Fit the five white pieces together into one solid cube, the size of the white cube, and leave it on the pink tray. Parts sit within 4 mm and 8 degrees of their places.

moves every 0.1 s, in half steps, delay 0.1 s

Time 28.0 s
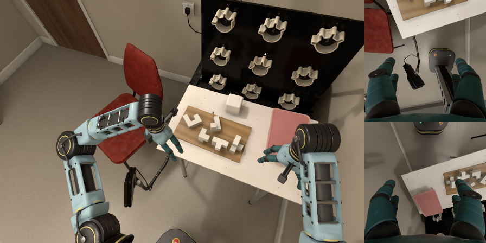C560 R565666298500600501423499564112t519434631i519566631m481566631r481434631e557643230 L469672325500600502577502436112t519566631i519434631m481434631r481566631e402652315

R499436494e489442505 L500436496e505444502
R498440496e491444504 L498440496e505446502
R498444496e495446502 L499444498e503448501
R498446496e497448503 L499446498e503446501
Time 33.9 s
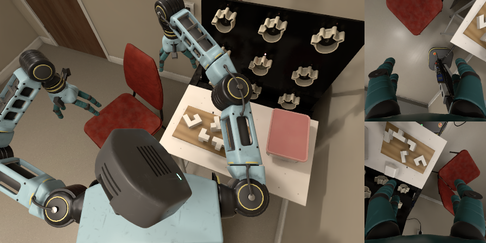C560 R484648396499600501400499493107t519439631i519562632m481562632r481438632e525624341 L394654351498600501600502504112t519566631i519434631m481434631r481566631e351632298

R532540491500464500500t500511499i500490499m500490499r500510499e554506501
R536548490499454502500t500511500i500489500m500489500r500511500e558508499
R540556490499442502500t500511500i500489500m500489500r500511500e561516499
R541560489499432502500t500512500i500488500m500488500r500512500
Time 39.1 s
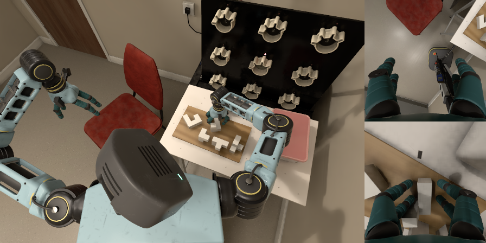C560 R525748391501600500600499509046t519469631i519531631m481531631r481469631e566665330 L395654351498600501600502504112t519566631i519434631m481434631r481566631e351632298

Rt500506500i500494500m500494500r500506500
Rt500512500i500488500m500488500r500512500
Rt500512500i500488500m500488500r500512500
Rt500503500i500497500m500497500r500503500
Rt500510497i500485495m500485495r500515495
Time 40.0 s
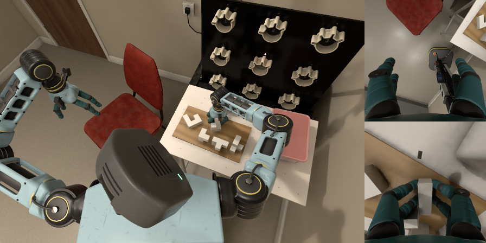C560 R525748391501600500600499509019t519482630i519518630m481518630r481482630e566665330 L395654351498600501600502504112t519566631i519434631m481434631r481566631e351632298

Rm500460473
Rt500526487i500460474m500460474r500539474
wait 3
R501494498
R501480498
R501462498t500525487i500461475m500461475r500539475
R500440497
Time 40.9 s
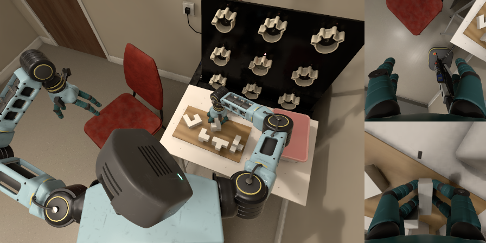C560 R525747391501600500600499509019t519483630i519518630m481518630r481483630e567665330 L395654351498600501600502504112t519566631i519434631m481434631r481566631e351632298

R500426497
R500428497
R500444497
R500466497
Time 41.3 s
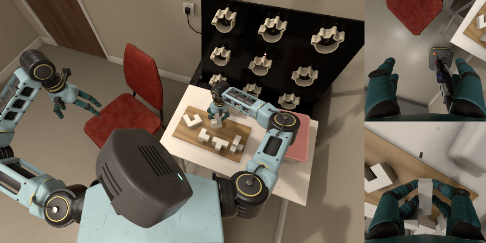C560 R525736391501600501600499509019t519483630i519518630m481518630r481483630e570660329 L395654351498600501600502504112t519566631i519434631m481434631r481566631e351632298

hold
hold
hold
R504482495
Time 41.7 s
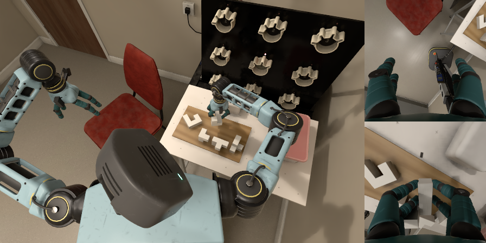C560 R525732391501600500600499509019t519483630i519518630m481518630r481483630e570659329 L395654351498600501600502504112t519566631i519434631m481434631r481566631e351632298

R510466493500502500500
R533450483500506500500
R558446474500512500500
R586454463498520499500
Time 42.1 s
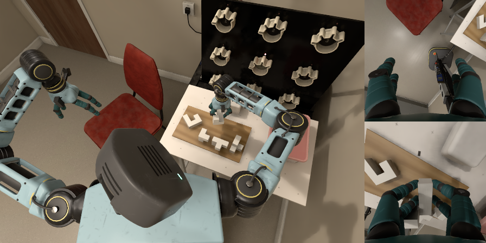C560 R528726389501600500600499507019t519483630i519518630m481518630r481483630e573657328 L395654351498600501600502504112t519566631i519434631m481434631r481566631e351632298

R605468454498526499500
R616480450497534500500
R620488451497542500500
R619494450498548499500
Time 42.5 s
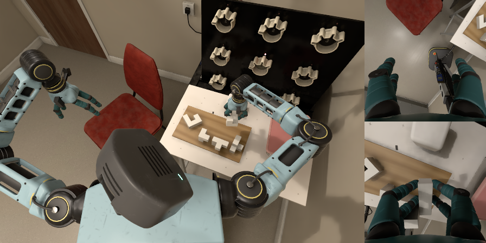C560 R543721383502600500600498493019t519483630i519518630m481518630r481483630e584653317 L395654351498600501600502504112t519566631i519434631m481434631r481566631e351632298

R616496447498550499500
R614494449498548499500
R616492450498548499500
R616492450498548499500
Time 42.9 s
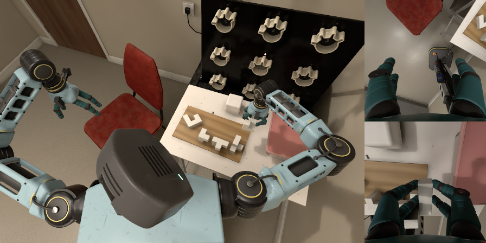C560 R567720374501600499592498461019t519483630i519518630m481518630r481483630e593651303 L395654351498600501600502504112t519566631i519434631m481434631r481566631e351632298

R616492450498548499500
R616492450498546499500
R617492449498542499500
R618494447498536499500
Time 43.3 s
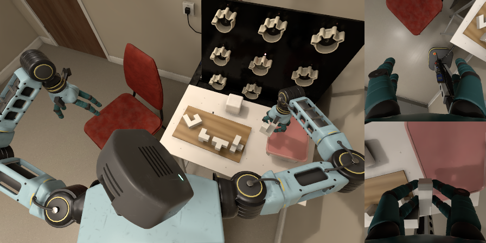C560 R588719365501600498577498437019t519483630i519518630m481518630r481483630e597648291 L395654351498600501600502504112t519566631i519434631m481434631r481566631e351632298

R618498447498528499500
R609508453500518497500
R590520461500510497500
R557532475
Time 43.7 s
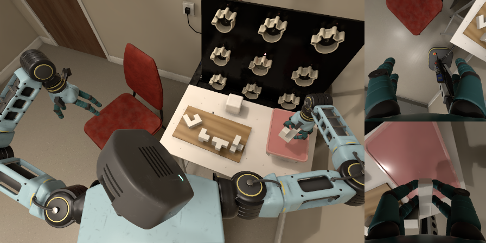C560 R609719357501600497566498425019t519483630i519518630m481518630r481483630e599646283 L395654351498600501600502504112t519566631i519434631m481434631r481566631e351632298

R526534489
R505526496t500525488i500460474m500460474r500539474
hold
hold
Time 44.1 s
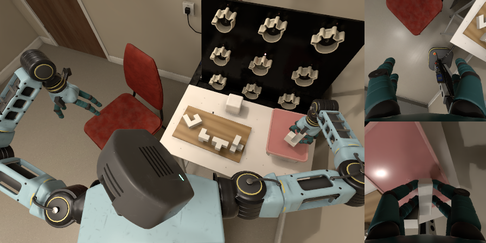C560 R614725355501600497565497424019t519483630i519518630m481518630r481483630e599646283 L395654352498600501600502504112t519566631i519434631m481434631r481566631e351632298

hold
hold
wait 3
R496498499
hold
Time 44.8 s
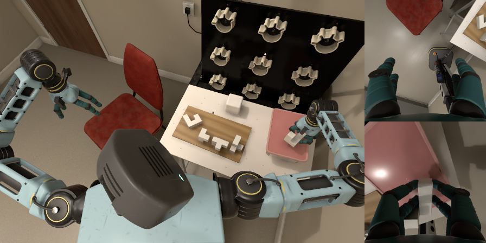C560 R614725355502600497565497424019t519483630i519518630m481518630r481483630e599646283 L395654351498600501600502504112t519566631i519434631m481434631r481566631e351632298

hold
hold
R498510499500500503500
R497524498
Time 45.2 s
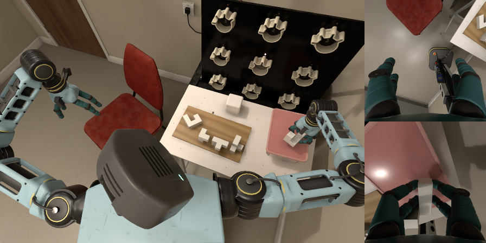C560 R614725355502600497565497424019t519483630i519518630m481518630r481483630e599646283 L395654351498600501600502504112t519566631i519434631m481434631r481566631e351632298

R498530496
R498530496
R498524496
R498518496
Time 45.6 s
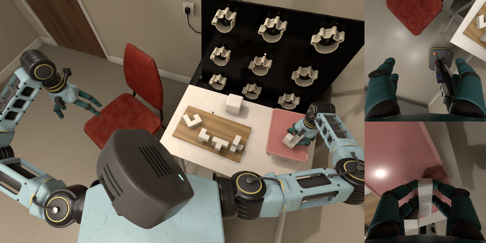C560 R614730355500600497565498424019t519483630i519518630m481518630r481483630e598647284 L395654351498600501600502504112t519566631i519434631m481434631r481566631e351632298

R500510497
hold
R498500499t500524489r500539475
hold
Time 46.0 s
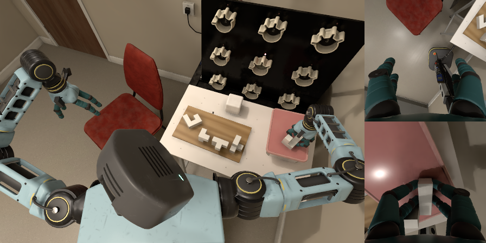C560 R614733355500600497565498424019t519483630i519518630m481518630r481483630e598648285 L395654351498600501600502504112t519566631i519434631m481434631r481566631e351632298

hold
Rt500513495i500478490m500478490r500522490
Rt500501500i500501500m500501500r500501500
Rt500498500i500502500m500502500r500498500
Rt500496500i500504500m500504500r500496500
Rt500489500i500510500m500510500r500489500
Rt500475501i500525500m500525500r500475500
